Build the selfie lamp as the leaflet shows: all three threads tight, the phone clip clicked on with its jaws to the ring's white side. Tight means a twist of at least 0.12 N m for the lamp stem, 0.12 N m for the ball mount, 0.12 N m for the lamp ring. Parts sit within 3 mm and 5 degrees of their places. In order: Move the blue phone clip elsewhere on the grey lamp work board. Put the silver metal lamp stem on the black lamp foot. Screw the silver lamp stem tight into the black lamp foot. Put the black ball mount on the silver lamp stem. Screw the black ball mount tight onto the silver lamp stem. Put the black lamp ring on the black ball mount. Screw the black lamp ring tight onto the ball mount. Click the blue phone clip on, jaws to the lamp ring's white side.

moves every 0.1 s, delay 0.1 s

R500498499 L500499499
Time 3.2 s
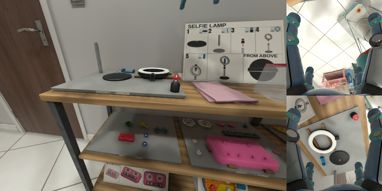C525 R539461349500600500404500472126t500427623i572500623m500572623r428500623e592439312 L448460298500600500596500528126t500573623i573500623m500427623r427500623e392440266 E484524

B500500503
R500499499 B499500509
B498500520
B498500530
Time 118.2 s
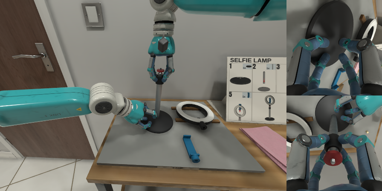C529 R513526338500600500445500583023t500480623i518500623m500517622r481500623e570480294 L504567333564566540502447585028t500521623i520500623m500480623r479500623e406520280 E503529

R499500499500526500500i485498493r516498492
R499500498500527501500i485498493r516498492
R499500498500527501500i485498493m500487494r516498492
R499500499499526500500i485498493r516498492
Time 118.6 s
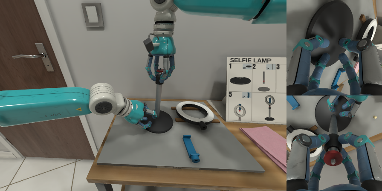C529 R513526338500600501482499598023t500480623i518500623m500517622r481500623e570481294 L504567333564566540502447585028t500521623i520500623m500480623r479500623e406520280 E503529

R499499499499527500500i485498493r516498492 Lm500486503
R498500498500527500500i485498493r516498492
R498500498500527500500i485498493r516498492
R498500499500526500500i485498493r516498492 Li508500503
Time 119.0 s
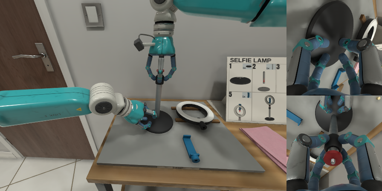C529 R513526338500600500522500598023t500480623i518500623m500517622r481500623e569483294 L504568333564566540502447585028t500521623i520500623m500479623r479500623e406520280 E503529

R498499499500526501500i485497493r516497492
R498500499500527501500i485497493r516497492
R498500500500527500500i485497493r516497492 Lm500487504
R498499499500526500500i485497493r516497492
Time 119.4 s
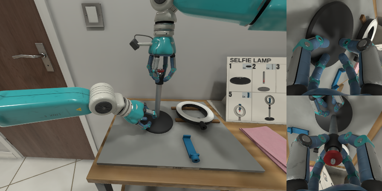C529 R513526338500600500558500581023t500480623i518500623m500517622r481500623e569485293 L504568333564566540502447585028t500521623i520500623m500479623r479500623e406521280 E503529

R498500499500526500500i485497493r516497492
R498500500500527501500t500512494i485497493r516497492
R498499500500527501500i485497493r516497492 Lm500487505
R498500499500527500500i485497493r516497492
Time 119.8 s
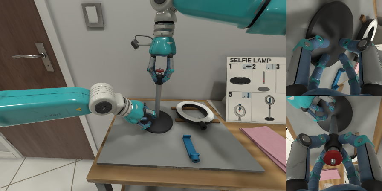C529 R513526338500600500585500552023t500480623i518500623m500517622r481500623e568486293 L504568333564566540502447585028t500521623i520500623m500479623r479500623e406521280 E503529

R498500500500526500500i485497493r516497492
R498499500500526500500i485497493r516497492
R498500500500527500500i485497493m499488494r516497492 Lm500486504
R498500500500527501500i485497493r516497491
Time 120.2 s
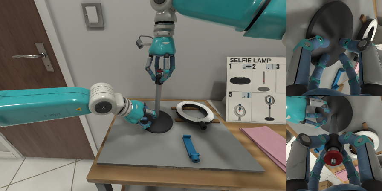C529 R513526338500600500599500516023t500480623i518500623m500517622r481500622e567488293 L504567333564566540503447585028t500521623i520500623m500480623r479500623e406520280 E503529

R498499500500527501500i485497493r516497491
R498500500500527500500i485497493r516497492
R500499501500493500500i485497493r516497492
Ri485497493r516497492 Li509500502
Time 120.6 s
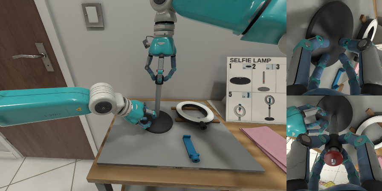C529 R513526338500600500598500481023t500480622i518500623m500517622r481500622e567490292 L504567333564566540503447585028t500521623i520500623m500479623r479500623e406520280 E503529

Ri485497493r516497492
Ri485496493m499488495r516497492
Ri485496493m499488495r516497492
R499499500500501500500i485496493m499488495r516497492
R500500500500504500500i485496493m499488495r516496492
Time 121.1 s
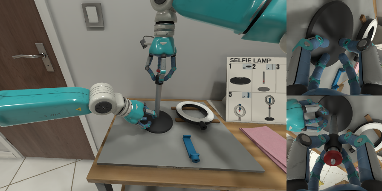C529 R513526338500600500600500496023t500480623i518500623m500517622r481500622e567490292 L504567333564566540502447585028t500521623i521500623m500480623r479500623e406520280 E503529

R500500500500507500500i485496493m499488495r516496492
R500500500500509500500i485496493m499488495r516496492 Lm500485504
R500500500500509500500i485496493m499488495r516496492
R500500501500509500500i485496493m499488495r516496492
